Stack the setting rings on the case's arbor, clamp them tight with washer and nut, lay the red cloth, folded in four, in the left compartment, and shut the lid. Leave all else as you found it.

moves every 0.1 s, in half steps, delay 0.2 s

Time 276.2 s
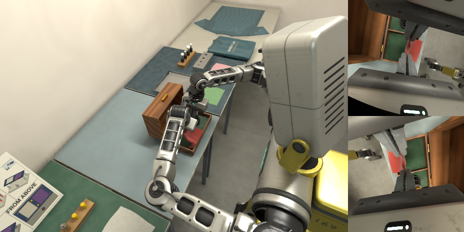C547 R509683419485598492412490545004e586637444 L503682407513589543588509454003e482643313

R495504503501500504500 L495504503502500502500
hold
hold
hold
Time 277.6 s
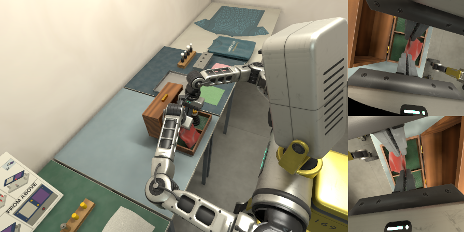C547 R504681422482598493412487545004e583638443 L498681410511589545588512454003e482641314

R486494509498500498500 L486494507
R491498504 L490498506
R496498501
hold
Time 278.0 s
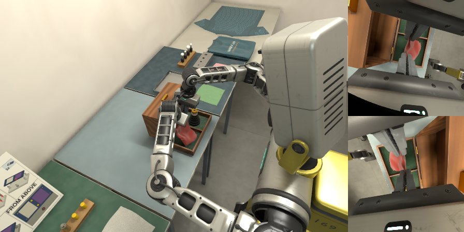C547 R500680424484598493412489545004e579637443 L494679412512589544588511454003e483640316

hold
hold
L500500500
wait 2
R500506500502500502500 L500504500502502502500
R500512498503500507500 L500512498503502505500
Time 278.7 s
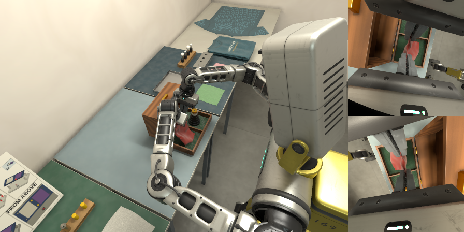C547 R499679424484598493411489545004e578637442 L494679413512589544588511454003e483640317

R500520498504500509500 L500520498504500509500
R500522500508500512500 L500524498506500512500
R500524500507500514500e523500505 L498524498507500514500
R500524500505500513500e524504503 L498522500507500514500
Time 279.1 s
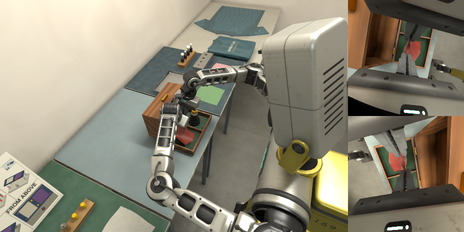C547 R499682424479598495412483545004e580638443 L494682413508588546587516454003e483641316

R500522502508500512500e522506503 L500522500506500512500
R498522502508500512500e520506503 L500522502508500512500
R496520501505502513500e518514500 L498524502507500514500
R495520503505500513500e518512500 L496522501507500514500
